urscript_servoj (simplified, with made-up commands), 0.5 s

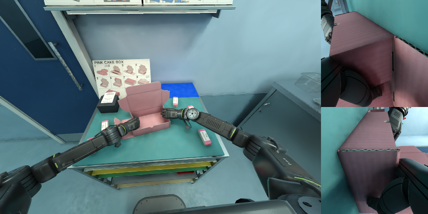R joints 43 40 -64 86 108 -23 -107, 583 -80 903, 69 28 -67, -14 96 25, 4, tips 10 32 102, 16 47 103, 4 50 105, -10 53 102, -24 57 92. L joints 36 47 -67 107 7 -28 -19, 547 121 897, 83 13 -54, -13 99 2, 0, tips 10 -35 103, 17 -45 105, 5 -43 106, -10 -42 101, -23 -42 91. Torso joints 781. Base. Head -5 46. Camera 129 -8 1453, 69 -6 -72, -9 -100 0
right: servoj([0.7522, 0.7007, -1.1116, 1.5021, 1.8887, -0.3982, -1.8631])
right: rq_move(244)
right: set_thumb([0.010, 0.032, 0.102])
right: set_index([0.016, 0.047, 0.103])
right: set_middle([0.004, 0.050, 0.105])
right: set_ring([-0.010, 0.053, 0.102])
right: set_little([-0.024, 0.057, 0.092])
left: servoj([0.6257, 0.8259, -1.1615, 1.8730, 0.1185, -0.4824, -0.3253])
left: rq_move(255)
left: set_thumb([0.010, -0.035, 0.103])
left: set_index([0.017, -0.045, 0.105])
left: set_middle([0.005, -0.043, 0.106])
left: set_ring([-0.010, -0.042, 0.101])
left: set_little([-0.023, -0.042, 0.091])
set_torso([0.781])
set_base([0.000, 0.000, 0.0000])
set_head([-0.0887, 0.8038])

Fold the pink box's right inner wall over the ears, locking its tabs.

right: servoj([0.7389, 0.6802, -1.0975, 1.4762, 1.9056, -0.4048, -1.8944])
right: rq_move(255)
right: set_thumb([0.017, 0.060, 0.086])
right: set_index([0.017, 0.033, 0.097])
right: set_middle([0.004, 0.042, 0.101])
right: set_ring([-0.010, 0.049, 0.100])
right: set_little([-0.023, 0.055, 0.091])
left: servoj([0.6167, 0.8246, -1.1559, 1.8740, 0.1022, -0.4725, -0.3257])
left: rq_move(245)
left: set_thumb([0.010, -0.031, 0.103])
left: set_index([0.018, -0.049, 0.106])
left: set_middle([0.006, -0.046, 0.106])
left: set_ring([-0.010, -0.045, 0.100])
left: set_little([-0.023, -0.045, 0.091])
set_base([0.000, 0.000, -0.0001])
set_head([-0.0917, 0.8029])
